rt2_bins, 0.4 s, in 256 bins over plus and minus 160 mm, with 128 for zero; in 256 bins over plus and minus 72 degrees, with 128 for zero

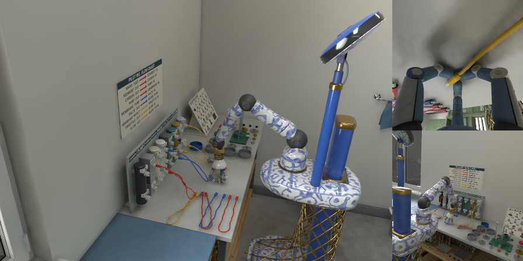R 471 14 0, -12 16 -98, -88 -47 3, 17, tips 0 -17 132, 13 8 130, -15 9 133. Base. Camera 150 1716 1158, 25 -87 -43, -96 -28 2

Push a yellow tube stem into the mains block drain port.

0 128 128 130 128 128 128 255 128 144 116 110 118 109 148 117 107 128 128 128
